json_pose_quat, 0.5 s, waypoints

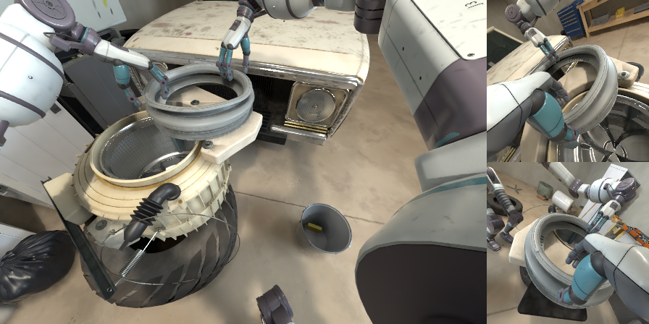R 852 -381 930, -7 1 -100, -19 98 2, 66, tips 21 15 153, 30 101 155, 6 101 154. L 845 -40 926, -7 -2 -100, -6 100 -1, 65, tips 21 -15 153, 30 -101 155, 6 -101 154. Head -32 52. Camera 242 -39 1221, 53 -32 -78, -52 -85 0
{"right": {"position": [0.852, -0.381, 0.930], "rotation": [0.035, 0.094, -0.995, -0.008], "gripper": 0.066, "thumb": [0.021, 0.015, 0.153], "index": [0.030, 0.101, 0.155], "middle": [0.006, 0.101, 0.154]}, "left": {"position": [0.845, -0.040, 0.926], "rotation": [0.033, 0.032, -0.999, 0.008], "gripper": 0.065, "thumb": [0.021, -0.015, 0.153], "index": [0.030, -0.101, 0.155], "middle": [0.006, -0.101, 0.154]}, "head": [-0.550, 0.901]}

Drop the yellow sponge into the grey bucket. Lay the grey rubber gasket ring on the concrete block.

{"right": {"position": [0.851, -0.382, 0.961], "gripper": 0.091, "thumb": [0.022, 0.001, 0.153], "index": [0.030, 0.115, 0.155], "middle": [0.006, 0.115, 0.154]}, "left": {"position": [0.844, -0.039, 0.957], "gripper": 0.090, "thumb": [0.021, -0.001, 0.153], "index": [0.030, -0.115, 0.155], "middle": [0.006, -0.115, 0.154]}, "head": [-0.548, 0.899]}
